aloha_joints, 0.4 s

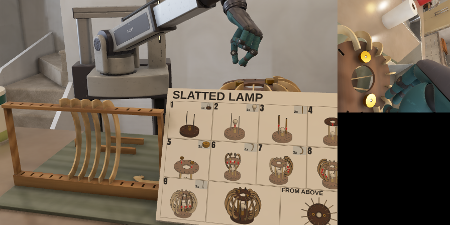R joints -37 109 203 -13 -76 -18, 669 409 1227, 19 -35 -92, 70 71 -13, 8, tips 15 37 121, 24 60 122, 6 61 123, -8 31 78, -18 32 70. Torso joints 709. Base. Camera 1697 202 1412, -95 1 -30, 2 100 -3
[-0.647, 1.902, 0.203, -0.235, -1.323, -0.310, 0.09, 0.015, 0.037, 0.121, 0.024, 0.060, 0.122, 0.006, 0.061, 0.123, -0.008, 0.031, 0.078, -0.018, 0.032, 0.070, 0.709, 0.000, 0.000, 0.000]

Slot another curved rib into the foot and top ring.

[-0.488, 1.920, 0.189, -0.048, -1.324, -0.596, 0.11, 0.015, 0.035, 0.122, 0.024, 0.060, 0.123, 0.006, 0.060, 0.123, -0.008, 0.032, 0.078, -0.018, 0.032, 0.071, 0.709, 0.000, 0.000, 0.000]
